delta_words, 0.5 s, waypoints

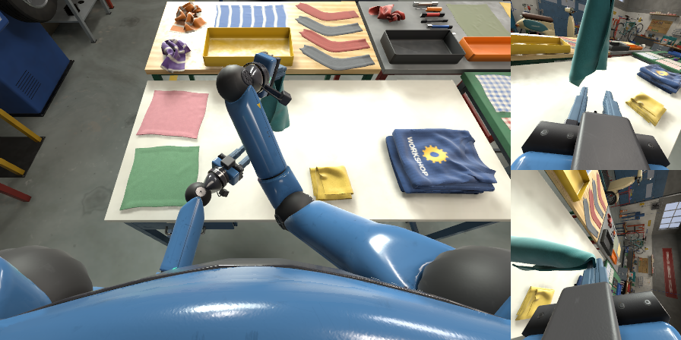R 69 443 556, 51 44 74, 25 -90 36, 3. L -29 671 427, 62 18 77, 78 0 -63, 31. Base. Head 0 62. Camera 1662, 0 88 47, 100 0 0

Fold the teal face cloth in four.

R right 8 up 1 near 13 ccw 14 close 3 L right 15 up 2 near 12 cw 2 tipright 1 open 5 B500500500
